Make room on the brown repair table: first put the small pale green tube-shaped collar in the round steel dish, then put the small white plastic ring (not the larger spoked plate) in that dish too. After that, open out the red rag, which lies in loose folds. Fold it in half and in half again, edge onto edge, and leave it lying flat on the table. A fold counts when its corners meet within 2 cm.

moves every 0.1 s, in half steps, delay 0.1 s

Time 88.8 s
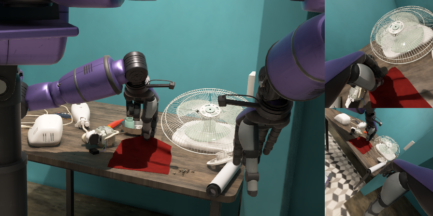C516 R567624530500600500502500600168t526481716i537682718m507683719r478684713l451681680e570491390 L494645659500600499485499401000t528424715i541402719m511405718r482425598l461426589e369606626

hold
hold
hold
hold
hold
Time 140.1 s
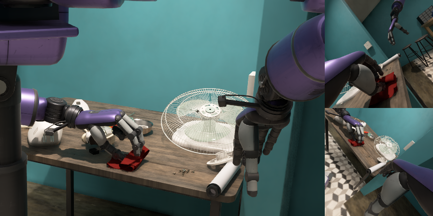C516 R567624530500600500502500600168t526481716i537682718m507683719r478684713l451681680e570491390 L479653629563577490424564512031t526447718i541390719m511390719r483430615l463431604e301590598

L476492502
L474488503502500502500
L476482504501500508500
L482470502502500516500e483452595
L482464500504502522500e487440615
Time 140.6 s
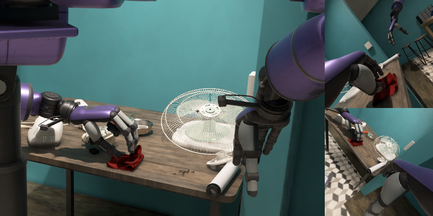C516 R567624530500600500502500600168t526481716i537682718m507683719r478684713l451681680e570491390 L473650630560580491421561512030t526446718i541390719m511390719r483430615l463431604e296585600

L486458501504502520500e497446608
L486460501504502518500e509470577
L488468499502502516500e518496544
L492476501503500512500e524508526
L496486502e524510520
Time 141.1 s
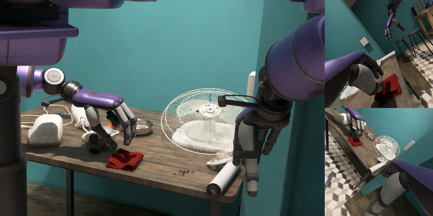C516 R567624530500600500502500600168t526481716i537682718m507683719r478684713l451681680e570491390 L469641631543590493411543514030t526446718i541390719m511390719r483430615l463431604e290572619

hold
hold
hold
L500502496502502504500
L503506492503502512500
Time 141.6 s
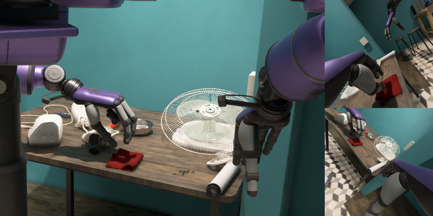C516 R567624530500600500502500600168t526481716i537682718m507683719r478684713l451681680e570491390 L469640631541591493410542514030t526446718i541390719m511390719r483430615l463431604e291571620

L507510487504504520500
L512512483505504527500
L514514483507504531500
L514516483507506531500
L512516483507506529500
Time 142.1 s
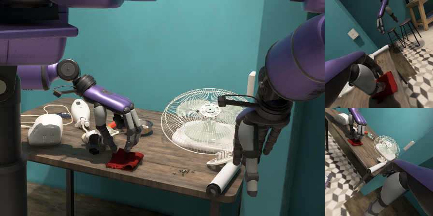C516 R567624530500600500502500600168t526481716i537682718m507683719r478684713l451681680e570491390 L471646627518598497403518519030t526446718i541390719m511390719r483430615l463431604e302580625

L510514485506506525500
L507514489502504516500
L505514492501502506500
L503516494500502500500
L500518496
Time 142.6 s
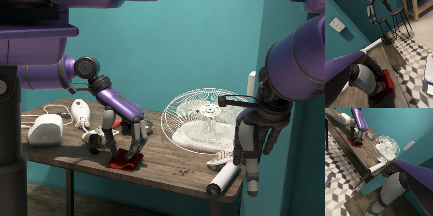C516 R567624530500600500502500600168t526481716i537682718m507683719r478684713l451681680e570491390 L472651625499600501402499522030t526446718i541390719m511390719r483430615l463431604e319586634

L502516498498498498500
L504510496498496498500
L507504495500494498500
L505500494500492498500
L503500494500492498500
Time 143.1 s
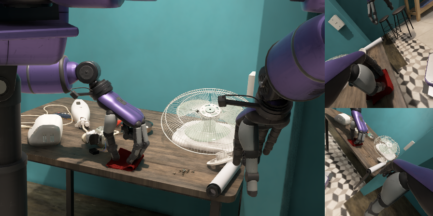C516 R567624530500600500502500600168t526481716i537682718m507683719r478684713l451681680e570491390 L474654624499600500402500519030t526446718i541390719m511390719r483430615l463431604e320588632

L502500496
hold
hold
hold
L498490500
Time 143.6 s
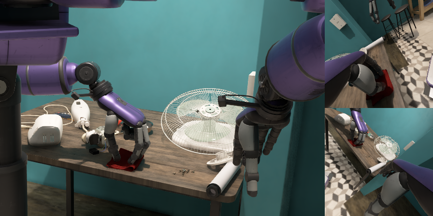C516 R567624530500600500502500600168t526481716i537682718m507683719r478684713l451681680e570491390 L475654624500600500401500516030t526446718i541390719m511390719r483430615l463431604e320590629

L496480500
L494466501e525508510
L488454503t500504500i500496500m500496500e521502516
L475440508t500512500i500488500m500488500
L465432513t500520500i500480500m500480500
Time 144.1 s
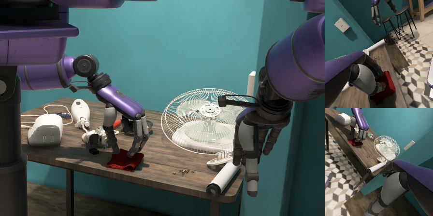C516 R567624530500600500502500600168t526481716i537682718m507683719r478684713l451681680e570491390 L473645624501600500401501516034t526448718i541388719m511388719r483430615l463431604e319589630

L458426516t500525500i500477500m500478500
L454426516t500519500i500482500m500482500
L456430516e504476537
L458436514
L469452509499500506500
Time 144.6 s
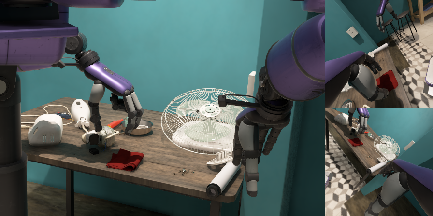C516 R567624530500600500502500600168t526481716i537682718m507683719r478684713l451681680e570491390 L463625629503600500401503516089t526476718i541361719m511361720r483430615l463431604e309578635

L479470506
L490486501
hold
hold
hold
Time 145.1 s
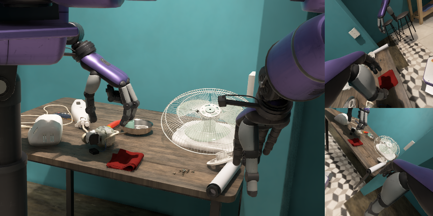C516 R567624530500600500502500600168t526481716i537682718m507683719r478684713l451681680e570491390 L459620630501600500401501516089t526476718i541360719m511360720r483430615l463431604e307574637

hold
hold
L496498500
hold
hold
L496500500
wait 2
L500502500500494500500t500488500i500508500m500509500
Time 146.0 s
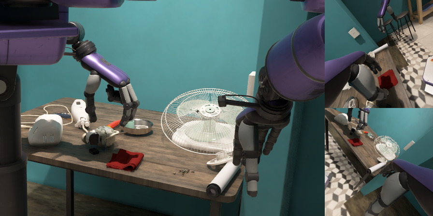C516 R567624530500600500502500600168t526481716i537682718m507683719r478684713l451681680e570491390 L459619630500600500401500516089t526476718i541360719m511360720r483430615l463431604e307574638

L506506499500488500500t500484500i500512500m500512500
L512514497500480500500t500485500i500512500m500512500
L518518498500472500500t500496500i500505500
L522520498500468500500t500498500i500505500m500505500
L522520496502468500500t500500499i500501500m500501500
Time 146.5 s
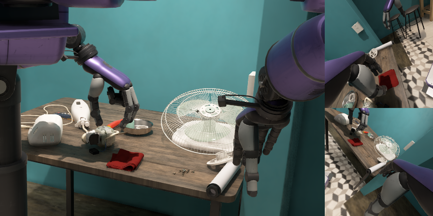C516 R567624530500600500502500600168t526481716i537682718m507683719r478684713l451681680e570491390 L462623630499600499400499500061t526461718i541373719m511373720r483430615l463431604e310581633

L524520496502468498500t500495499i500503500m500503499r500500498l500500498
L524520496502466498500t500499500i501500500m500501500r500500501l500500501
L524522496502466498500t500495499i500503499m500503499r500500498l501500499
L524522496502468500500t500501500i500502500m500501500r500500501l501500502
L524522496502468500500i500501500
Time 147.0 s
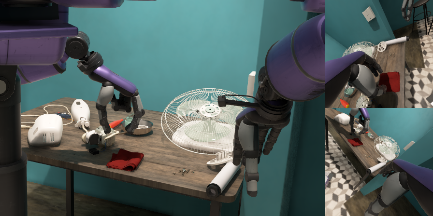C516 R567624530500600500502500600168t526481716i537682718m507683719r478684713l451681680e570491390 L469629630499600499406499467056t526458717i542376719m511377719r483430615l462431604e320596618

L524522498500468500500l500500501
L524522498500468500500
L524522498502466500500
L524522496502466500500
L525522494502468502500
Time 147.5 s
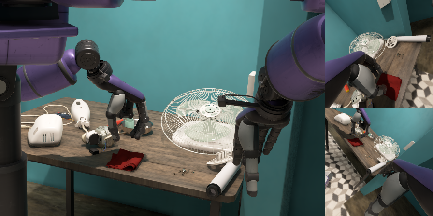C516 R567624530500600500502500600168t526481716i537682718m507683719r478684713l451681680e570491390 L476635630499600498422498438055t526459717i542377719m511377719r483430616l462431604e335608601

L524524496502468502500
L524524498502468502500
L524524496500468502500e580522482
L524522496502468500500e573514511
L520526498502474502500e557506530
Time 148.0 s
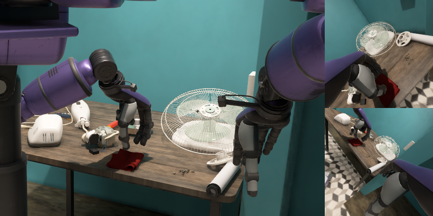C516 R567624530500600500502500600168t526481716i537682718m507683719r478684713l451681680e570491390 L483642630499600497446497416056t526459717i542377719m511377719r483430616l462431604e351615587

L514532499500482502500e545500535
L506534501498490500500e530500525
L500536500498496500500e517502510
L498530498
L498522498
